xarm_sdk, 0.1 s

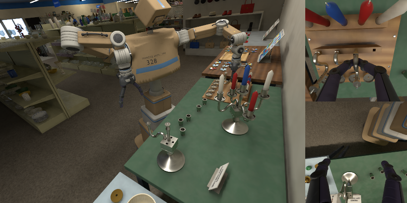R 289 -321 235, 0 0 -100, -25 97 0, 126, tips 0 -74 146, 0 74 147. L 368 477 98, 1 0 -100, 41 -91 0, 0, tips 0 6 144, 0 -2 145. Base. Camera 970 -549 637, -76 39 -53, 52 84 -12
right.set_servo_cartesian([288.6, -321.5, 234.5, 179.9, 0.0, -165.8])
right.set_gripper_position(850)
right.move_thumb(0.0, -74.4, 146.1)
right.move_index(0.0, 73.7, 146.7)
left.set_servo_cartesian([367.7, 477.0, 98.2, 179.7, -0.3, 24.4])
left.set_gripper_position(0)
left.move_thumb(0.0, 5.9, 144.3)
left.move_index(0.0, -2.3, 144.5)
base.move(0.0, 0.0, 0.0)

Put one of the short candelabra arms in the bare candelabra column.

right.move_index(0.0, 73.6, 146.8)
left.set_servo_cartesian([368.1, 477.0, 104.6, 179.8, -0.2, 24.4])
left.move_thumb(0.0, -17.6, 129.3)
left.move_index(0.0, 31.3, 119.5)
base.move(0.0, 0.1, 0.0)
